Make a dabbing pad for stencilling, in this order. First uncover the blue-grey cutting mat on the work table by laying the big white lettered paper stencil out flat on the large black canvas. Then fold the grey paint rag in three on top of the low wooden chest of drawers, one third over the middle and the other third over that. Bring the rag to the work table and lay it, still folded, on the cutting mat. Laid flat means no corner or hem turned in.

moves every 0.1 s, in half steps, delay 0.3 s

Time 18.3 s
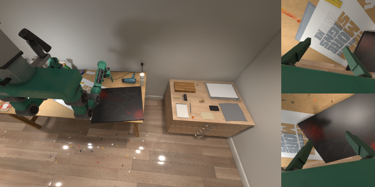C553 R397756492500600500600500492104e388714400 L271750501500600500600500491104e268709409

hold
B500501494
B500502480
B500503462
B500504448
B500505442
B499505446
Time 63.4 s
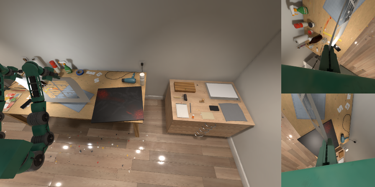C553 R310694445522589541504457590002e306697346 L216694449482588543496543410002e212697350

B510472502
B512466503
B513461504
B515456504
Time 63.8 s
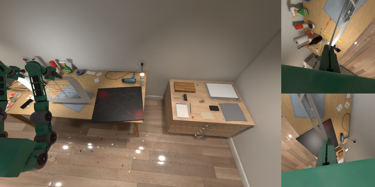C553 R315694446522589541504457590002e312697347 L222694450482588543496543410002e218697352

B516452504
B518447505
B519443505
B521440505
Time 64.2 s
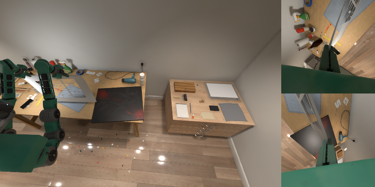C553 R330694452521589541503457590002e328697353 L236694455481588543497543410002e234697356

B522437506
B523434506
B523433506
B524430506
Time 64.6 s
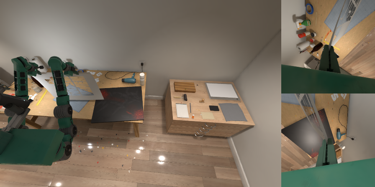C553 R352694460521589542502457590002e351697361 L258694461481588542498543410002e257697363

B524429507
B524430507
B524430506
B524429506
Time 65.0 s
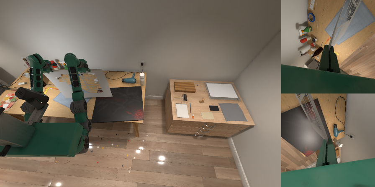C553 R378694470520589542500457590002e378697371 L284694470480588542500543410002e284697371

B524431506
B523432506
B522435506
B522437506
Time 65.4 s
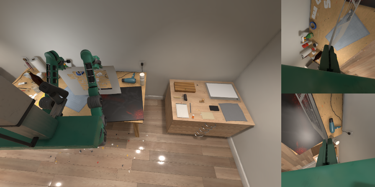C553 R405693481519588542498457590002e407697382 L311693479479588542502543410002e313697380

B521439506
B519443505
B518446505
B517451504
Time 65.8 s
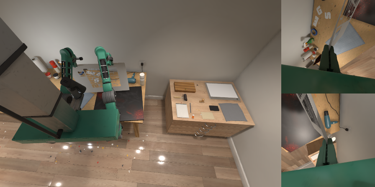C553 R430694492518589543497457590002e434697393 L336694488478588541503543410002e340697390

B515456504
B513461504
B512466503
B510472502
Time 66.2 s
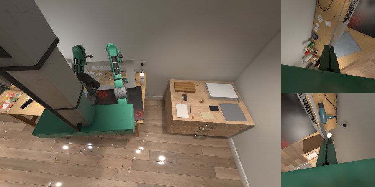C553 R451693501518589543495457590002e456697402 L357694496478588541504543410002e362697398

B508477502
B506482502
B504488501
hold
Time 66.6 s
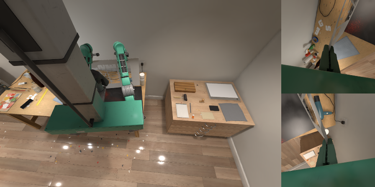C553 R464693507517589543495457590002e470697408 L370694502477588541505543410002e376697403

hold
hold
hold
hold
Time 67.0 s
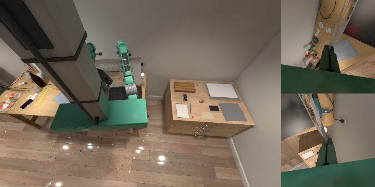C553 R469693510517589543494457590002e475697411 L375694504477588541506543410002e381697405

hold
hold
hold
hold
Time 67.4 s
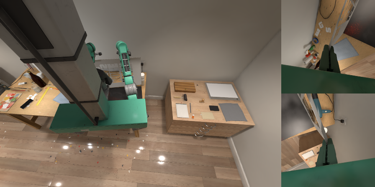C553 R468693509517589543494457590002e475697411 L374694503477588541506543410002e381697405

hold
hold
hold
hold
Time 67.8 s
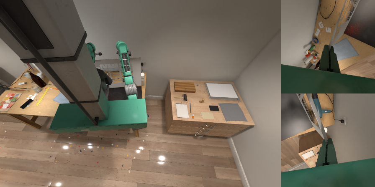C553 R468694509517589543494457590002e475697411 L374694503477588541506543410002e381697405

hold
hold
hold
hold
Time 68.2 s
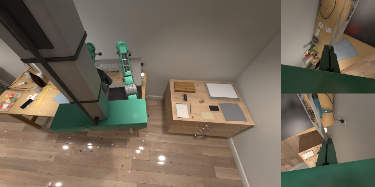C553 R468694509517589543494457590002e475697411 L374694503477588541506543410002e381697405

hold
hold
hold
hold
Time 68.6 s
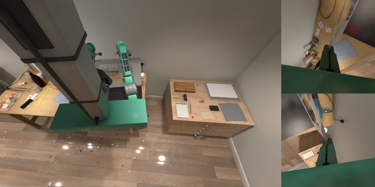C553 R468694509517589543494457590002e475697411 L374694503477588541506543410002e381697405

hold
hold
hold
hold
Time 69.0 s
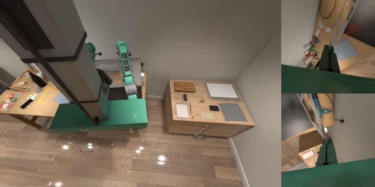C553 R468694509517589543494457590002e475697411 L374694503477588541506543410002e381697405

hold
hold
hold
hold
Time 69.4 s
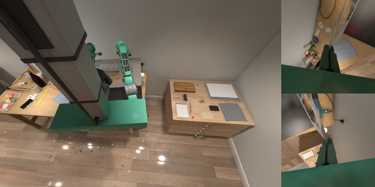C553 R468694509517589543494457590002e475697411 L374694503477588541506543410002e381697405

hold
hold
hold
hold
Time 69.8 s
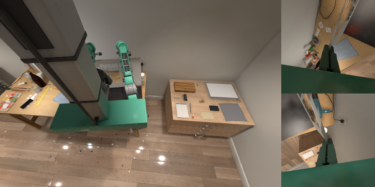C553 R468694509517589543494457590002e475697411 L374694503477588541506543410002e381697405

hold
hold
hold
hold
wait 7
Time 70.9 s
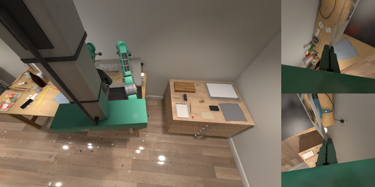C553 R468694509517589543494457590002e475697411 L374694503477588541506543410002e381697405

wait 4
R500534485 L501534487
R502566469 L501566473502502499500
R503582446502502499500 L502582451502502499500
R504564430504502500500 L502562434504500500500
R504546420504502500500 L503544422504500500500
R504538411504500500500 L505536413504500500500
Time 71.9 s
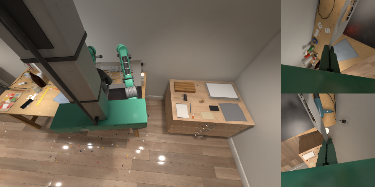C553 R468702506517588544494456590002e475704409 L375702500478588542505544410002e381705403

R506530404504500500500 L507530405504500500500
R507530405504500500500 L507530405504500500500
R504520435 L503520433
R502510471500500500500e502522484 Le502524484
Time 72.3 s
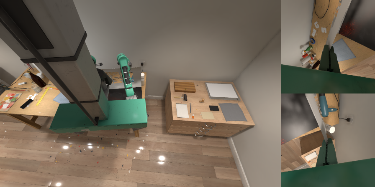C553 R469710490517586548495452587002e476722397 L375710484478586546505548413002e381722392

L499500498
R500498504
hold
hold
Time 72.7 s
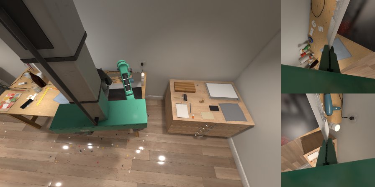C553 R470714478517585550495450587002e478730387 L376714473478585548504550413002e380731381

hold
R498500501 L500500500
R497502499 L499502498
hold
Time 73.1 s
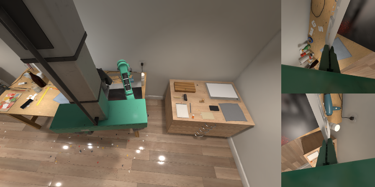C553 R470714478517585550495450587002e478731387 L376714473478585547505549413002e380731382

hold
R500500500
hold
hold
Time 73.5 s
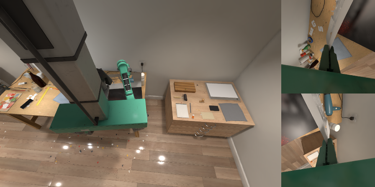C553 R469714478517585550495450587002e478731387 L376714473478585547504549413002e380731381

hold
R499500503 L501500502 B499500500
R501500506 L501500506 B497500500
R500500509 L500500509 B496500500
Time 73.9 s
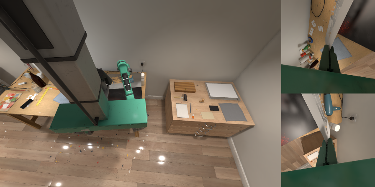C553 R469714478517585550495450587002e478731387 L376714473478585547505549413002e380731381

R500500511 L500500511 B495500500
R499498513 L499500513 B494500500
R498500516 L498500516 B492500500
R498500516 L498502516 B491500500
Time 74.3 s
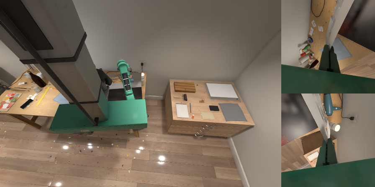C553 R469714478517585550495450587002e477731387 L376714473478585547504549413002e381731381

R498502521 L497500519 B490500500
R499498522 L499500522 B489500500
R498498525 L499498527 B488500500
R499500527 L499500527 B488500500
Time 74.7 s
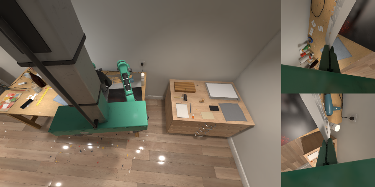C553 R469714478517585549495451587002e477730386 L376714473478585547505549413002e381730381

R499502529 L497500528 B487500500
R498500531 L498500531 B486500500
R498498531 L498498531 B485500500
R498500531 L498500531 B484500500
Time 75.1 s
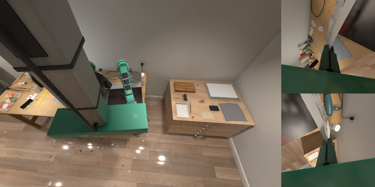C553 R469714478517585549495451587002e477729385 L376714473478585547505549413002e381729380

R497500534 L497500534 B484500500
R497500534 L498500536 B483500499
R498500536 L498500536 B483500499
R498500536 L498500536 B483500500
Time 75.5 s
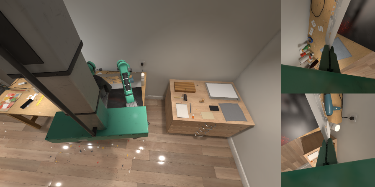C553 R469714478517585549495451587002e477728384 L376714473478585547505549413002e382728378

R498500536 L498500536 B483500500
R496498537 L498498536 B483500500
R499500538 L498500536 B482500500
R498500536 L498500536 B483500500
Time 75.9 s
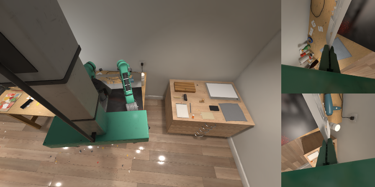C553 R470714478517585549495451587002e477726381 L376714473478586547505549413002e382725376

R498500536 L498500536 B483500500
R498498536 L498498536 B483500500
R498500536 L498500536 B484500500
R497500532 L498502531 B485500500
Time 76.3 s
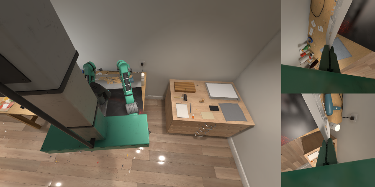C553 R470714478517585549495451587002e477723378 L376714473478586547504549413002e382722373

R497500532 L497500534 B485500500
R498498529 L498498531 B485500500
R499500529 L499500529 B486500500
R499500527 L499500527 B487500500
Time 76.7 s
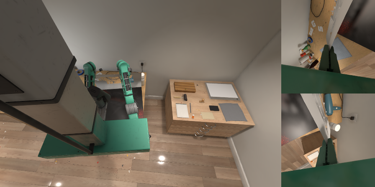C553 R470714478517585549495451587002e477719375 L376714473478586547505549413002e383719370

R499500527 L498498525 B488500500
R499500522 L499498522 B489500500
R498498521 L500500520 B490500500
R499498518 L499500518 B491500500
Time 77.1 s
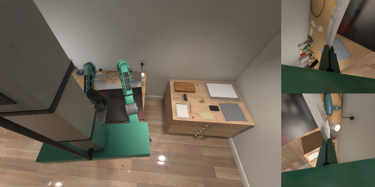C553 R470714478517585549495451587002e477715372 L376714473478585547504549413002e383715367

R499500518 L498498516 B493500500
R499500513 L498500516 B494500500
R499498512 L499500513 B495500500
R500500509 L500500509 B496500500
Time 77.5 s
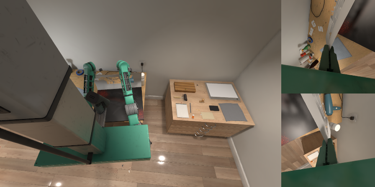C553 R470714478517585550495450587002e477712370 L376714473478585547504549413002e383712364

R501500506 B497500500
hold
L501500502
hold
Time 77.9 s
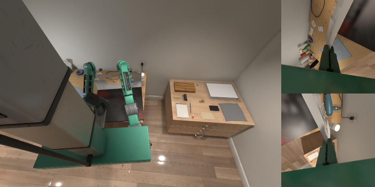C553 R470714478517585550495450587002e477710368 L376714473478585547504549413002e383709363

hold
hold
hold
hold
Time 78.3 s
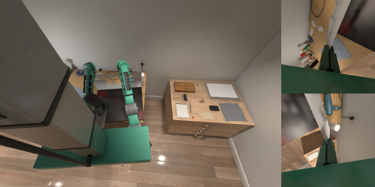C553 R470714478517585550495450587002e477709368 L376714473478585547504549413002e383709363

R501518473502500499500 L501518473503500501500
R502536445504500500500 L502536445
R504556420 L504554420504500500500
R504556415504500500500 L503554413504498500500
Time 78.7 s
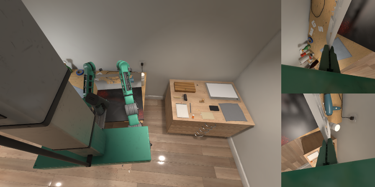C553 R470714478517585550495450587002e477709368 L376714473478585548504550413002e383709363

R503556418504500500500 L502556416505498502500
R504566415506500499500 L502566416507498501500
R503576413509500500500 L504576415509500500500
R503586418513500501500 L503584418513500501500
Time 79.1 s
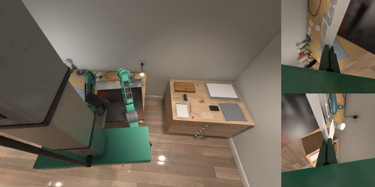C553 R471724463517583554495446584002e478729360 L377724458478583551504553416002e383729355

R504586424516500502500 L504584424516500502500
R505588428516502502500 L505588428516498502500
R505588428516502502500 L505590428516498502500
R503592431518500501500 L503592433518500501500
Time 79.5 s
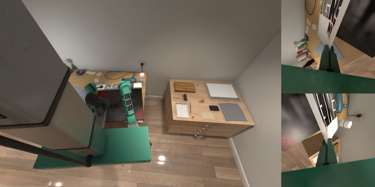C553 R471739447516578560495440580002e480751346 L377738442477578558504560420002e383751340

R502594436520500500500 L502594436521500502500
R504594439522500501500 L503594437522500501500
R505592441524500500500 L503592442525500502500
R504596444527500501500 L505594446527500501500
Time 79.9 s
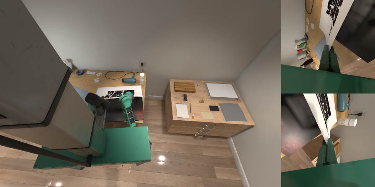C553 R472756433516570569496430572002e484772325 L378756428477570567504570428002e382772318

R503596446527500501500 L503596446527500501500
R502594449527500501500 L503594448527500501500
R503590453527500501500 L503592453527500501500
R504586459525500502500 L502588460525500502500
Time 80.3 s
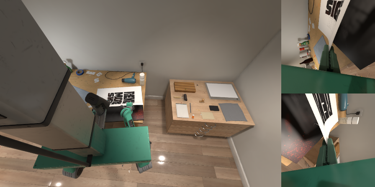C553 R473775421516558580497419559002e493785298 L379775416476558578503581441002e377785290

R502584464522500501500 L502586464523500503500
R502580469521500502500 L502580469521500502500
R501576473518500501500e521492469 L501578473518500501500e477500453
R502568479515500500500 L502570479513500501500
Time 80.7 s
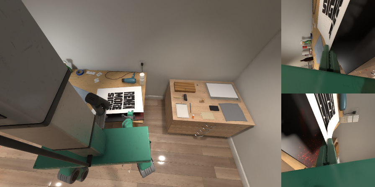C553 R473793411515544589498410544002e504787274 L379793406476543587502590456002e370786265

R502554484511498500500 L502556484509500500500
R501530493 L501528493506500499500
R499512498
hold
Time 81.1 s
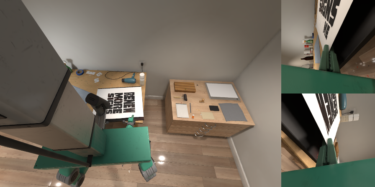C553 R474808406515533593498406534002e510785265 L380808401475533591502594466002e366785254

hold
hold
hold
hold
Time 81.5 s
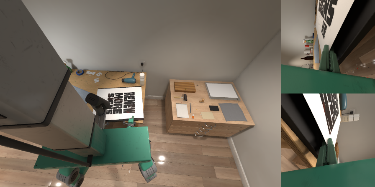C553 R473810405514532594498406533002e511785264 L380810400475532592502595468002e365785253

R501498502 L498500501
L498498501
hold
hold
hold
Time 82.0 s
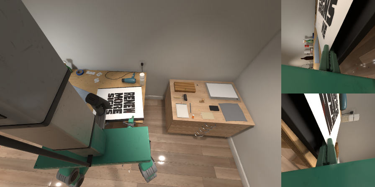C553 R474810405514532594498406533002e511785264 L380810400475532592502595468002e365785253

R500498500500502500510 L500498500500500500510
R500496500500502500514 L500496500500500500514
R501492502 L498492501
R501492502 L498492501
hold
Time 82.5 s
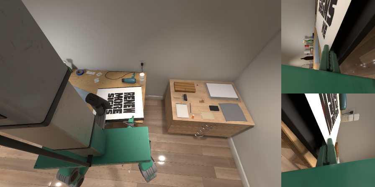C553 R474810405515532593498406533002e511785264 L380810400476532592502595468002e365785253

hold
hold
R500500496 L501500497
R502500475 L503500477
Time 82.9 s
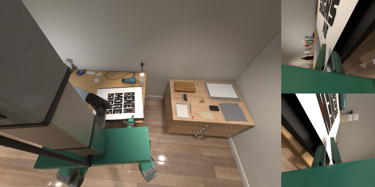C553 R474809406515532593498406533016e511785264 L380809400476532592502595468016e365785253

R503498453500500500505 L504498455498500501505
R504494435496500500500 L503494433494500501500
R504484429489500500519 L504484429489500500520
R506466434478500499500 L507466431478498499500
R510454443468500497524e524478481 L516452441468498497524
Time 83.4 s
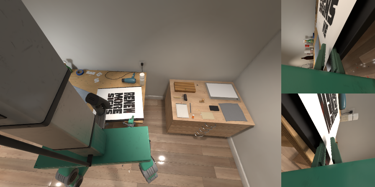C553 R474809401515532593498406533016e514783262 L380808396476532592502595467016e363783250

R521456464461496495500e489492481 L543456459464498492500
R535472485459492496500 L574472479462498488500
R547484508459490496500 L603484496463496486500
R555490522461488495500 L618492505464494483500
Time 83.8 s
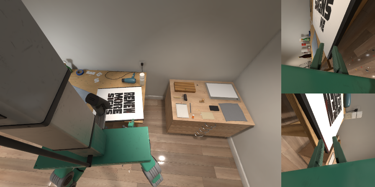C553 R475803388515544588498411545031e522777256 L381803382475545586503589455030e354776243

R558492527463486495500 L627496510463494481500
R557494525463484496500 L627496510463494481500
R556496523463484495500 L628494507463494481500
R558494523461484495500 L630492506463494481500
